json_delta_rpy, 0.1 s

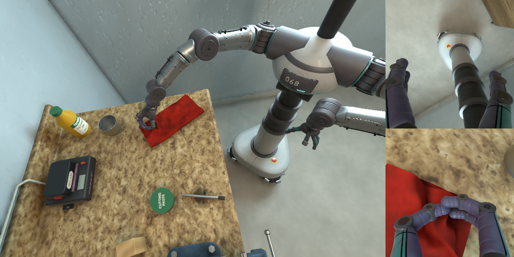R 519 -396 936, 63 -10 -77, 9 -97 20, 0, tips 0 -5 85, 8 -2 85, -8 4 86. L 224 109 921, 0 0 -100, 0 -100 0, 83, tips 0 50 96, 8 -49 97, -8 -49 97. Camera 634 33 1569, -31 -37 -88, -60 79 -12

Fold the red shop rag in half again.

{"right": {"position": {"x": 0.4, "y": -6.0, "z": 0.2}, "rotation": {"roll": 1.1, "pitch": -0.4, "yaw": -2.8}}}
